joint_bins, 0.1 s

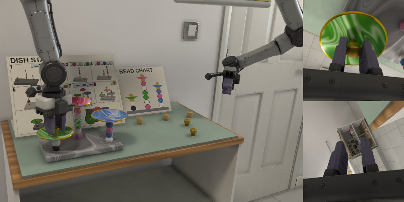R joints 3 52 -59 106 100 -71 -22, 128 -189 970, -64 63 -44, 31 -31 -90, 26. L joints -9 88 -82 99 -6 -11 117, 30 572 928, 0 0 -100, 37 -93 0, 25. Torso joints 775. Base. Camera -898 745 1304, 84 -46 -29, -46 -88 5

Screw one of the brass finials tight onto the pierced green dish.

128 128 128 128 128 128 128 69 128 128 127 129 114 126 101 0 128 128 128 128
